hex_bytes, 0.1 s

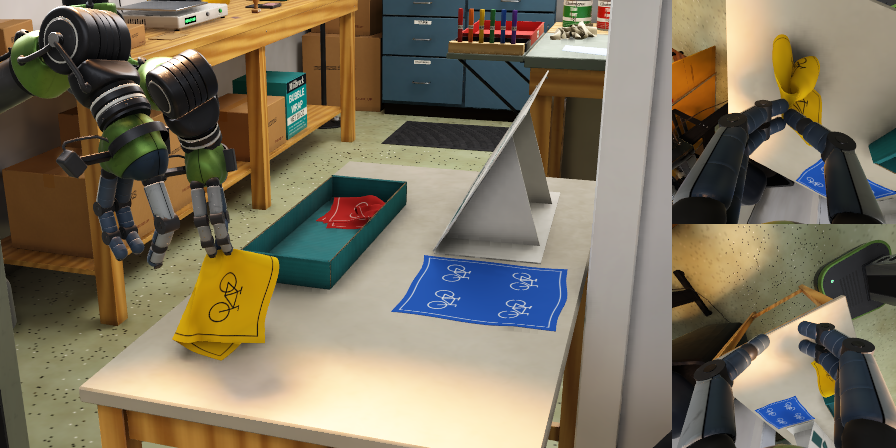R -224 375 981, 0 100 0, -74 0 67, 31, tips 0 -25 145, 12 23 147, -12 24 147. L -173 474 1250, 14 94 -32, 9 31 95, 0, tips 0 8 145, 12 -4 146, -12 -4 146. Base. Camera 621, 0 34 94, 100 1 0

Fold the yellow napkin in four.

800800800800800800BFB8008008008008008008008008007F384C816800800800FFF800800800800800800800800800800800800
